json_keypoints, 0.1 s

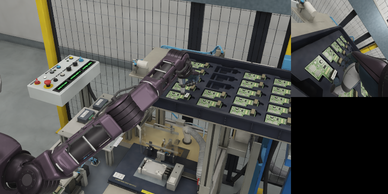R 609 -420 551, 2 -13 -99, 100 0 2, 25, tips 13 14 91, 13 65 91, 5 37 63, -8 34 56, -18 33 50. Camera -359 -694 1212, 75 34 -57, 41 -91 0
{"arm": {"points": [606.3, -404.5, 670.3, 586.3, -420.4, 550.9, 631.0, -420.4, 551.8], "thumb": [13.4, 13.7, 90.7], "index": [13.4, 65.2, 91.3], "middle": [5.3, 36.8, 62.7], "ring": [-8.4, 33.9, 55.6], "little": [-18.0, 33.0, 50.1]}}

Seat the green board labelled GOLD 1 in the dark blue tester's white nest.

{"arm": {"points": [605.6, -406.5, 659.5, 585.4, -422.3, 540.1, 630.4, -422.4, 541.0], "thumb": [13.4, 13.5, 90.7], "index": [13.5, 65.5, 91.3], "middle": [5.3, 36.9, 62.7], "ring": [-8.5, 33.9, 56.3], "little": [-18.2, 33.3, 49.9]}}
